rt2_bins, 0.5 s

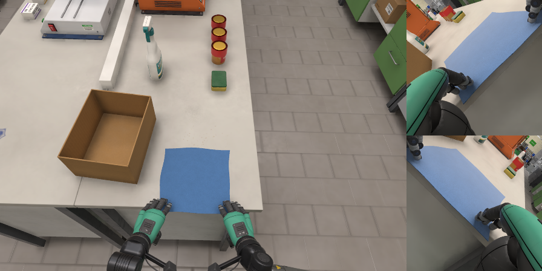R 338 51 -1, 22 7 -97, 94 25 23, 96, tips 15 -12 123, 21 107 124, 4 110 125, -13 107 122, -28 104 102. L 341 258 -1, 22 -5 -97, -94 26 -23, 96, tips 15 12 123, 21 -107 124, 4 -109 124, -13 -107 122, -28 -104 102. Camera 142 138 832, 54 -1 -84, 2 -100 2

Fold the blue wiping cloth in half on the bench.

0 129 129 138 128 128 128 0 128 128 128 128 128 128 128 126 128 128 128 128 128 128 128 129 128 138 128 128 128 0 128 128 128 128 128 128 129 129 128 128 128 128 128 128 128
